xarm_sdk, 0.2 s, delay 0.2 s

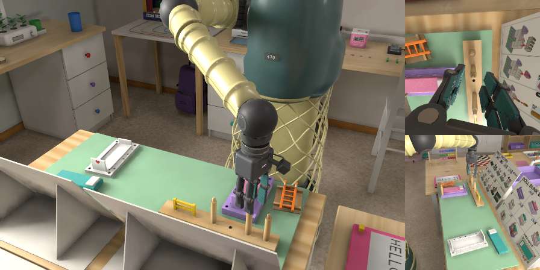R 854 200 148, -1 0 -100, 96 -27 -1, 40. Camera 1536 445 774, -74 -42 -52, -49 87 -1
arm.set_servo_cartesian([853.7, 199.8, 147.9, -179.5, 0.2, 74.5])
arm.set_gripper_position(302)

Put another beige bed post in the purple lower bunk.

arm.set_servo_cartesian([854.1, 199.5, 145.0, -180.1, 0.1, 74.3])
